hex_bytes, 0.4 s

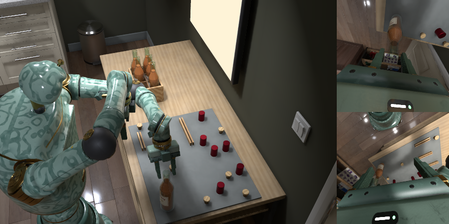R -175 980 949, 0 100 0, -2 0 100, 110. L -21 1098 810, 10 94 -32, 96 0 28, 46. Base. Camera 2161, -1 69 72, 100 1 0

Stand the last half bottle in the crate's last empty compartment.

80080080080080080000086F807924800800800959800800800
